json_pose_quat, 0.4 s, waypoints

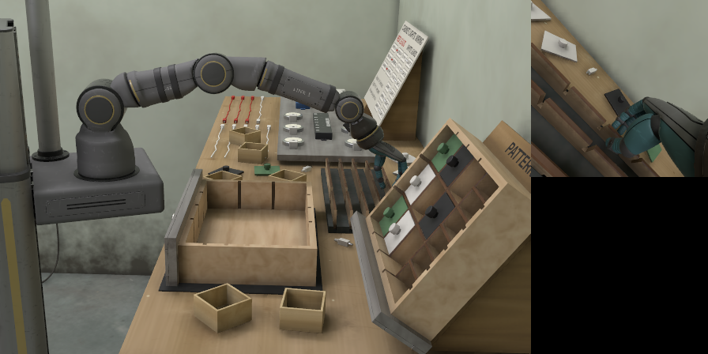R 693 -193 44, 0 0 -100, 94 -34 0, 15, tips 13 25 104, 18 53 105, 3 53 105. Base. Camera -85 -1601 593, 30 90 -32, 95 -31 1
{"arm": {"position": [0.693, -0.193, 0.044], "rotation": [0.001, -0.819, -0.574, 0.002], "gripper": 0.015, "thumb": [0.013, 0.025, 0.104], "index": [0.018, 0.053, 0.105], "middle": [0.003, 0.053, 0.105]}, "base": [0.000, 0.000, 0.000]}

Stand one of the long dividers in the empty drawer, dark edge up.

{"arm": {"gripper": 0.004, "thumb": [0.013, 0.032, 0.105], "index": [0.018, 0.047, 0.105], "middle": [0.003, 0.046, 0.105]}}
